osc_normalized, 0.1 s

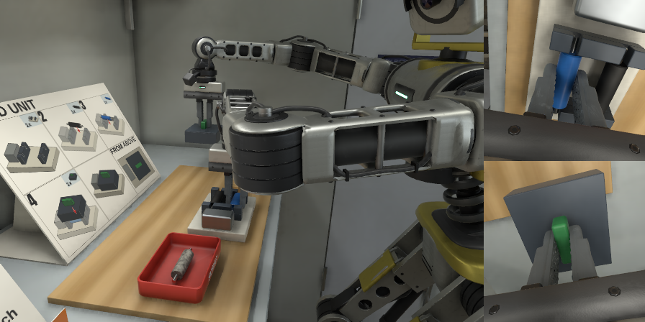R 563 -265 152, 0 0 -100, 100 0 0, 13. L 417 26 53, 1 0 -100, 100 0 1, 19. Base. Camera 308 673 376, 14 -93 -33, -99 -16 3

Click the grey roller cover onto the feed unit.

[0.000, 0.000, 0.000, 0.000, 0.000, 0.000, 1.00, 0.000, 0.000, 0.000, 0.000, 0.000, 0.000, 1.00, 0.000, 0.000, 0.000]
